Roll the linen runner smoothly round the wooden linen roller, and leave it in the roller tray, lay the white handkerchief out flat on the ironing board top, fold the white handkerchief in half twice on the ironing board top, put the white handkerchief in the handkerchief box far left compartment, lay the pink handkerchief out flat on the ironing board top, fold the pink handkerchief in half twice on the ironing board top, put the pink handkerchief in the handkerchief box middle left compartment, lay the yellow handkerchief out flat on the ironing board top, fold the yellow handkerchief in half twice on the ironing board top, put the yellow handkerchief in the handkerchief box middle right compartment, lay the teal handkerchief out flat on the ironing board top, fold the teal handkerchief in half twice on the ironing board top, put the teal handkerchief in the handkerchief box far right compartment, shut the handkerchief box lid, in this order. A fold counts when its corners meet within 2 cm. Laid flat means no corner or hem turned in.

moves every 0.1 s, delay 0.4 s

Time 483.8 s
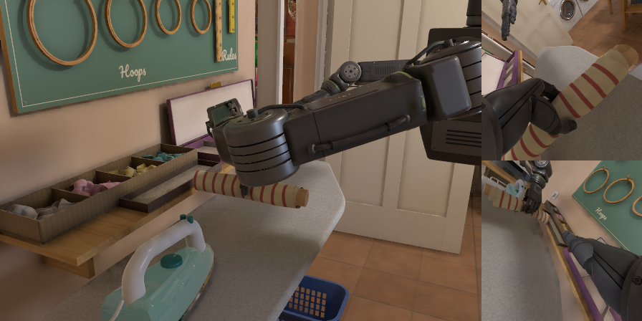C517 R548568559476597491409474466026t547587562i523621581m504629586r485621582l466603571e653528571 L503586481496600494456492411038t515486605i518435605m503435605r489437602l477439592e506537392

L493486506503482500500
L492487507503482500500
L490489507503481500500
L489489508503482500500
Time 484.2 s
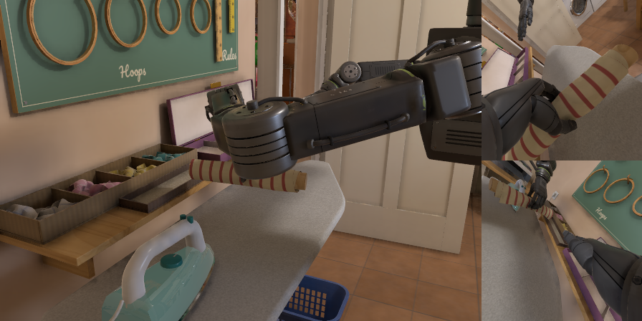C517 R548568559476597491409474466026t547587562i523621581m504629586r485621582l466603571e653528571 L501579483497600495466494406038t515486605i518435606m503435605r489437602l477439592e506534391

L487490508503482500500
L486490509503482500500
L484490509503481500500e498494505
L483491509503481500500e498494505
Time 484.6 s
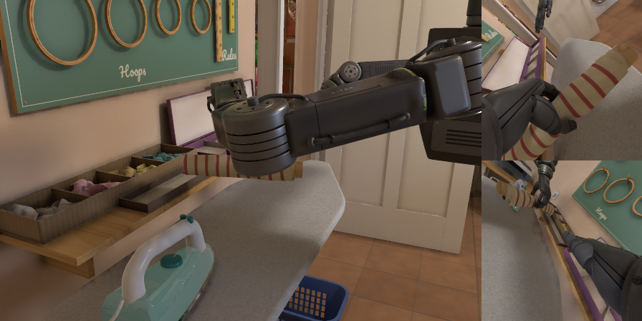C517 R548568559476597491409474466026t547587562i523621581m504629586r485621582l466603571e653528571 L498574486498600498487497401038t515486605i518435606m503435605r489437602l477439592e506533391

L482492508503481500500e497494506
L482493509503482500500
L482495509503482500500
R501500499 L482496510503482500500
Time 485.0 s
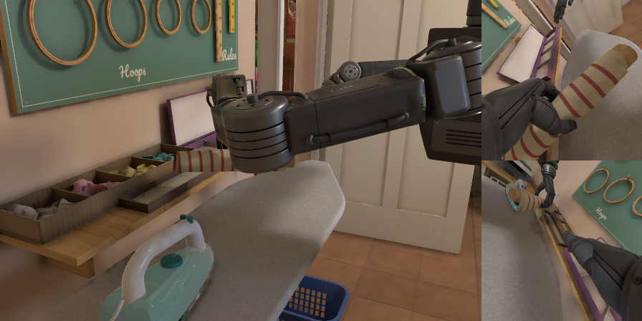C517 R548568559476597491409474466026t547587562i523621581m504629586r485621582l466603571e653528571 L494572488499600500504500400038t515486605i518435606m503435605r489437602l477439592e505532392

L482498511502481501500
L482499512502480501500
L480500512502480502500
L478501512502480502500
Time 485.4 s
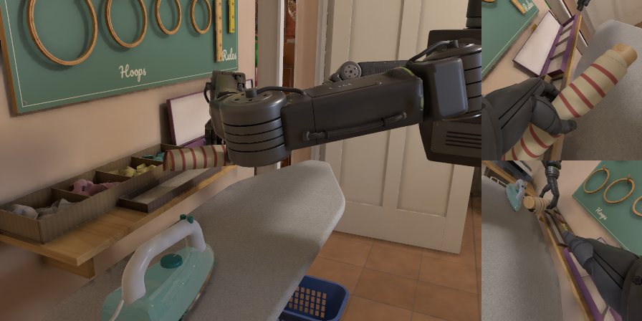C517 R548568559476597491409474466026t547587562i523621581m504629586r485621582l466603571e653528571 L488569491499600502524503403038t515486605i518435606m503435605r489437602l477440592e504531394

L476501511502480502500
L475501511502480502500
L475501511502479502500
L475501512502479502500
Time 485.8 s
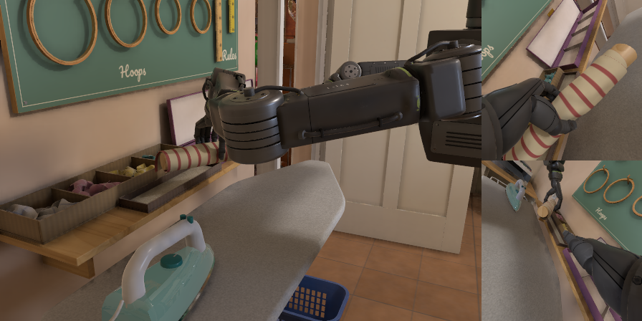C517 R548568559476597491409474466026t547587562i523621581m504629586r485621582l466603571e653528571 L482569495498600504543505410038t515486605i518435606m503435605r489437602l477440592e504531398

L475501511502479503500
L476501511502480503500
L478501511502480503500
L480502510502480502500
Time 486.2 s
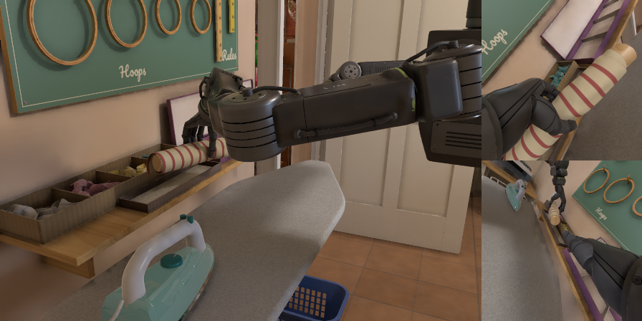C517 R548568559476597491409474466026t547587562i523621581m504629586r485621582l466603571e653528571 L475569499495600505561507421038t515486605i518435606m503435605r489437602l477440592e504532403

L483502508502480502500
L485502507502481502500
L487504505502485502500e503499518
L488507505
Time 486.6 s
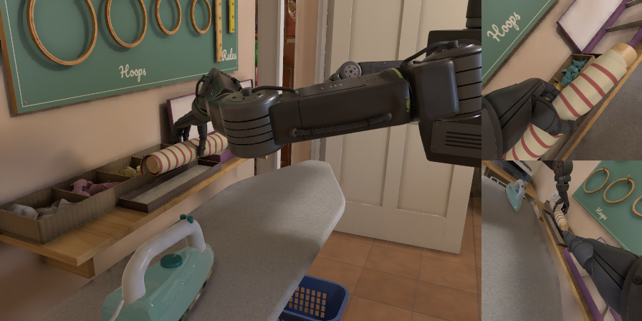C517 R548568559476597491409474466026t547587562i523621581m504629586r485621582l466603571e653528571 L467570503492600506576510436038t515486605i518435606m503435605r489437602l477440592e504533411

L490510504
L491514504
L493516504
L494516503
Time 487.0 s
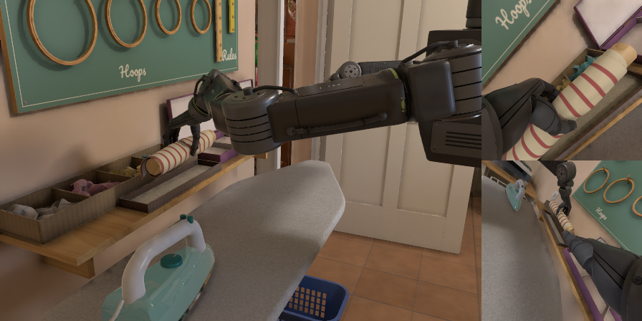C517 R548568559476597491409474466026t547587562i523621581m504629586r485621582l466603571e653528571 L461570505490599506587512453038t515486605i518435606m503435605r489437602l477440592e505533417

L497512502
hold
L500503499
hold
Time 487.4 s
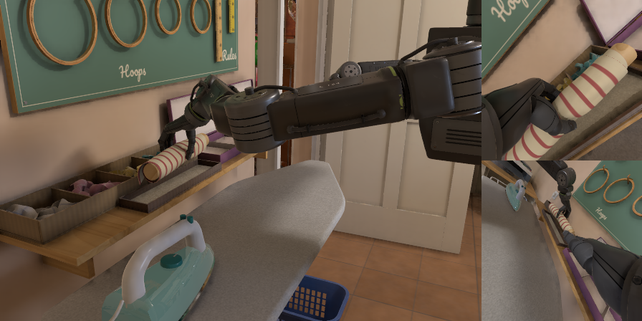C517 R548568559476597491409474466026t547587562i523621581m504629586r485621582l466603571e653527571 L458574507489599506589513456038t515486605i518435606m503435605r489437602l477440592e506534420

hold
hold
hold
hold
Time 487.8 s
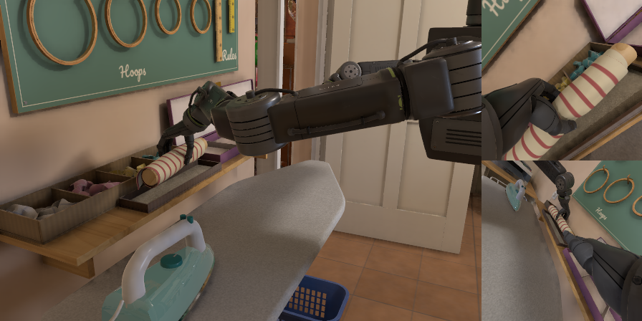C517 R548568559476597491409474466026t547587562i523621581m504629586r485621582l466603571e653527571 L457577508489599506589513456038t515486605i518435606m503435605r489437602l477440592e506535422

L501499499
hold
hold
hold
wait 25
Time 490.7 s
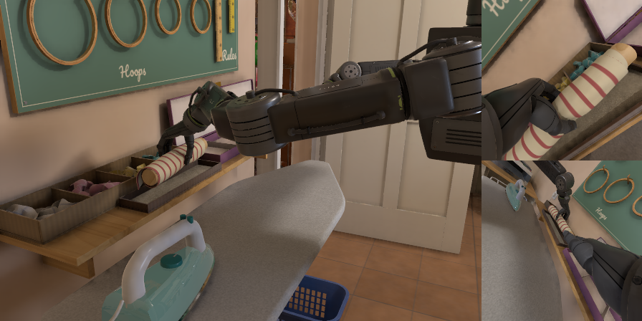C517 R548568559476597491409474466026t547587562i523621581m504629586r485621582l466603571e653527571 L457577508488599506589513456038t515486605i518435606m503435605r489437602l477440592e506535422

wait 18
L500501497499502500500
L500503496499504500500
L499505496498506500500
L499506497499507500500
L499508498499507500500
L500509498499506500500
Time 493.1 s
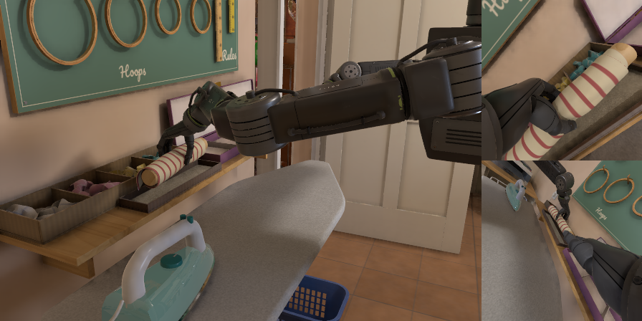C517 R548568559476597491409474466026t547587562i523621581m504629586r485621582l466603571e653527571 L457577507488599506589513455038t515486605i518435606m503435605r489437602l477440592e506535422

L500510498499505500500
L500511499
L500512499
L501513499
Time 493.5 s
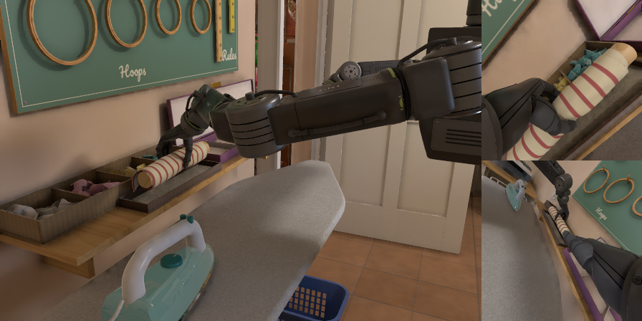C517 R548568559476597491409474466026t547587562i523621581m504629586r485621582l466603571e653527571 L457579507489599505585512449038t515486605i518435606m503435605r489437602l477440592e506536420

L502510499
hold
hold
hold
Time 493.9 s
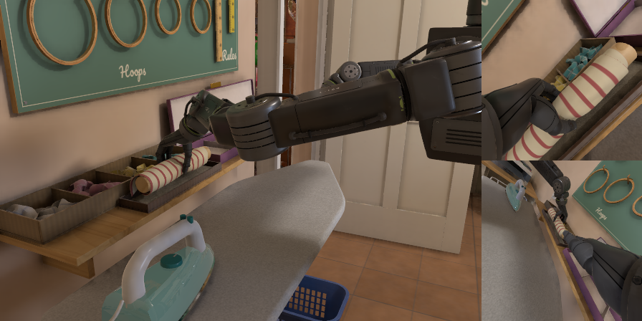C517 R548568559476597491409474466026t547587562i523621581m504629586r485621582l466603571e653527571 L456583507489599505583512446038t515486605i518435606m503435605r489437602l477440592e506537420

hold
hold
hold
hold
hold
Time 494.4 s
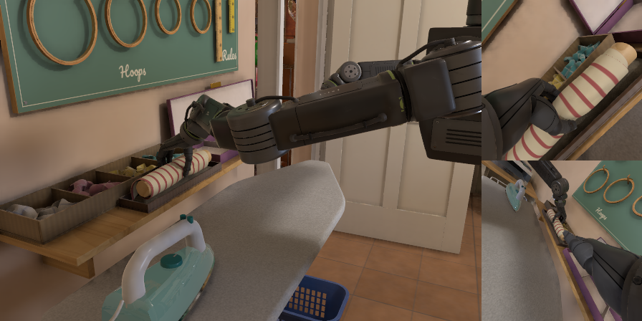C517 R548568559476597491409474466026t547587562i523621581m504629586r485621582l466603571e653527571 L457585507489599505583512446038t515486605i518435606m503435605r489437602l477440592e507539420

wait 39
L500500499
L500502499
L499503499
L500504499
L500505499500499501500
L500505499
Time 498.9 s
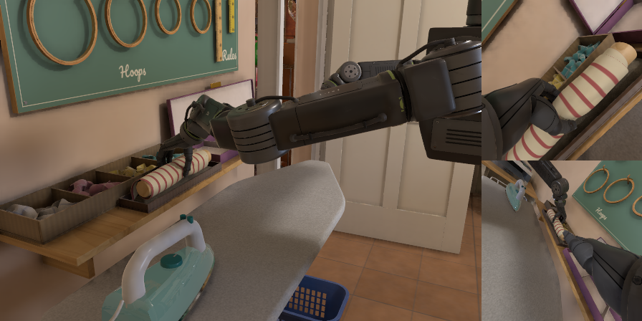C517 R548568559476597491409474466026t547587562i523621581m504629586r485621582l466603571e653527571 L456585506489599505583512446038t515486605i518435606m503435605r489437602l477440592e507539420

L500506499
L500505499
L500505499
L500505499
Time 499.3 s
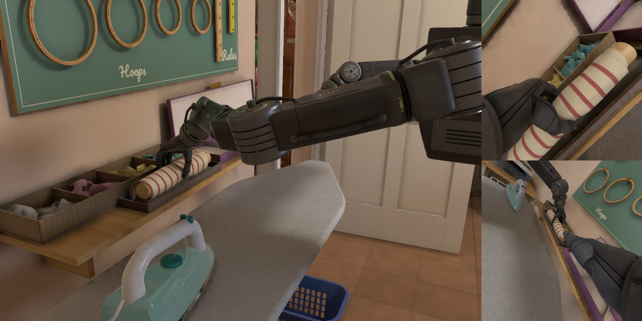C517 R548568559476597491409474466026t547587562i523621581m504629586r485621582l466603571e653527571 L456586507489599505584512446038t515486605i518435606m503435605r489437602l477440592e507539421

L500505499
L500505499
L500505499
hold
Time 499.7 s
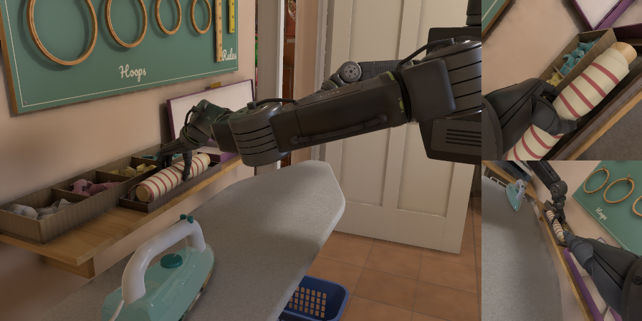C517 R548568559476597491409474466026t547587562i523621581m504629586r485621582l466603571e653527571 L456588507488599504584512447038t515486605i518435606m503435605r489437602l477440592e507540421

L500500499
hold
hold
L501500499
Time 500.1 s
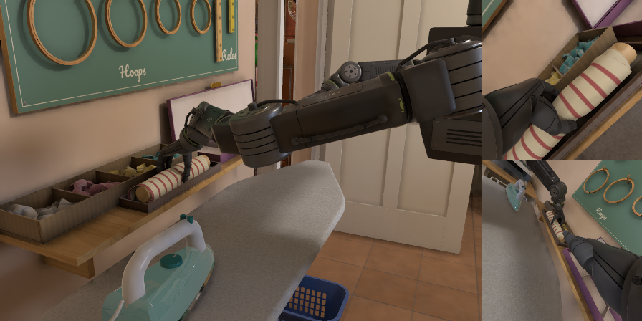C517 R548568559476597491409474466026t547587562i523621581m504629586r485621582l466603571e653527571 L456589507488599505584512447038t515486605i518435606m503435605r489437602l477440592e508540422

hold
hold
hold
L501501499
Lt500471491i500517496m501509498
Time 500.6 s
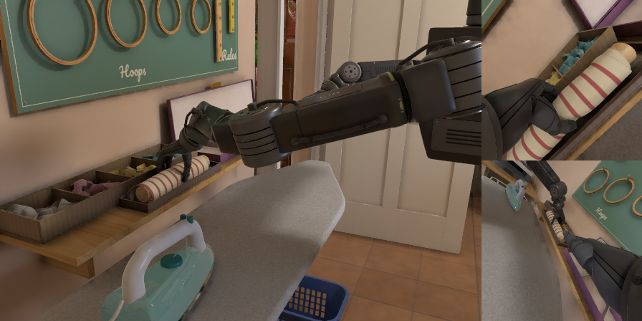C517 R548568559476597491409474466026t547587562i523621581m504629586r485621582l466603571e653527571 L456589507488599504584512447038t515486605i518435606m503435605r489437602l477440592e508540422

Lt499483496i500510498m500505499r500501500l500498500
Lt498501500i500499500m500497500r500495500l500492500
Lt498504500i500497500m500496500r500494500l500491500
Lt497504500i500497500m500496500r500494500l500493500
Lt498504500r500497500l500496500
Lt499502500m500499500
hold
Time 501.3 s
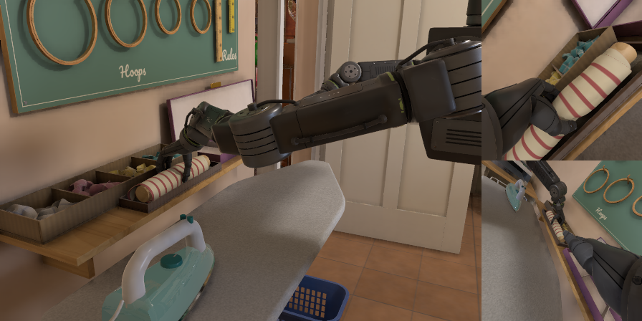C517 R548568559476597491409474466026t547587562i523621581m504629586r485621582l466603571e653527571 L456589507488599504584512447041t514487605i518433605m503434605r489435602l477435592e508540422

Lt500503500i500497500m500496500r500497500l500497500
L501499499t500501500i500499500m500497500r500499500l500499500
L501498499t501506500i500495500m500492500r500495500l500497500
L501497499t501507500m500492500l500497499
Lt501508500
L501498499t500507499m500495500l500498499
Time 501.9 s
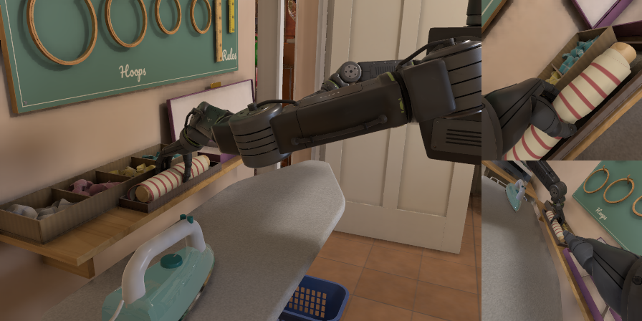C517 R548568559476597491409474466026t547587562i523621581m504629586r485621582l466603571e653527571 L456589507488599504584512447047t512491605i518430605m503431605r489430602l477428592e508540422

Lt500506499l500499500
Ll500500501
Lm500498499
Ll499500500
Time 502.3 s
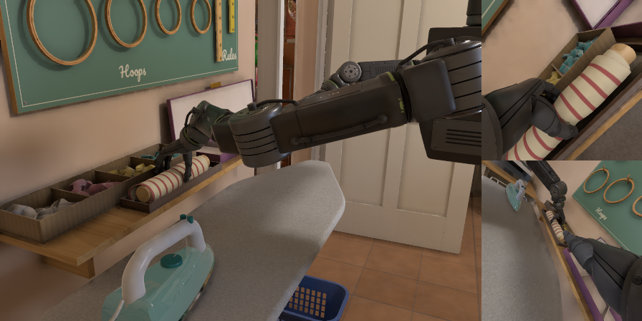C517 R548568559476597491409474466026t547587562i523621581m504629586r485621582l466603571e653527571 L456588507488599504584512447057t513495605i518426605m503424605r489425602l477425591e508540421

Li500499500r500499500l499498500
L501497499
L501492498i500499500r500499500
L501486498l500499500
L501482498i500499500m500497500r500498500l500498499
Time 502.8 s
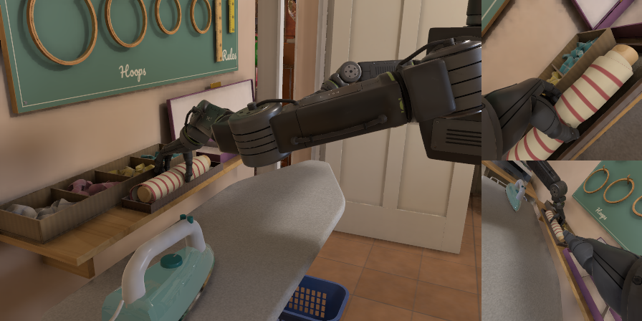C517 R548568559476597491409474466026t547587562i523621581m504629586r485621582l466603571e653527571 L456588507488599504584512447060t513498604i518426605m503424605r489425602l477424591e508540421

L501480498t500499501m500499501
L501479498t500498501i500499500m500501501
L502478497501500500500
L503477495501499501500m500502500
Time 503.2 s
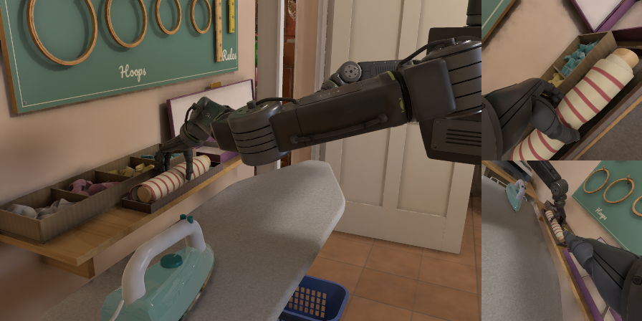C517 R548568559476597491409474466026t547587562i523621581m504629586r485621582l466603571e653527571 L456585506488599505584512447065t513500604i518424605m503422605r489424602l477423591e507539421

L504477492502498501500
L504477489503497502500
L505476486503497502500
L505476484503497502500
